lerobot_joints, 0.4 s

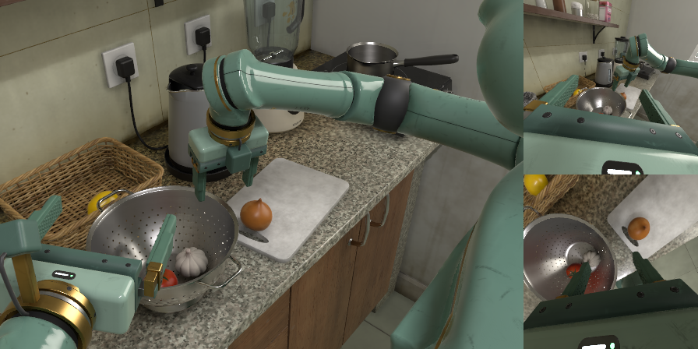R joints 88 14 -67 90 120 -141 -37, 536 -57 173, 22 -7 -97, -36 -93 -1, 75. L joints 17 61 12 136 -90 47 -35, 434 206 334, 57 -82 -7, -82 -56 -12, 110. Torso joints 308. Camera 63 401 678, 52 -61 -59, -76 -65 0
{"right_j1.pos": 87.6, "right_j2.pos": 14.1, "right_j3.pos": -66.6, "right_j4.pos": 89.9, "right_j5.pos": 119.9, "right_j6.pos": -141.5, "right_j7.pos": -36.9, "right_grip.pos": 68, "left_j1.pos": 16.7, "left_j2.pos": 61.1, "left_j3.pos": 12.3, "left_j4.pos": 136.1, "left_j5.pos": -89.9, "left_j6.pos": 47.0, "left_j7.pos": -35.1, "left_grip.pos": 100, "t1.pos": 307.8}

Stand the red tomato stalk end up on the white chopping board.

{"right_j1.pos": 91.2, "right_j2.pos": 6.1, "right_j3.pos": -71.4, "right_j4.pos": 80.6, "right_j5.pos": 119.3, "right_j6.pos": -138.3, "right_j7.pos": -26.4, "right_grip.pos": 68, "left_j1.pos": 16.6, "left_j2.pos": 61.1, "left_j3.pos": 12.3, "left_j4.pos": 136.1, "left_j5.pos": -89.9, "left_j6.pos": 47.0, "left_j7.pos": -35.2, "left_grip.pos": 100, "t1.pos": 307.8}
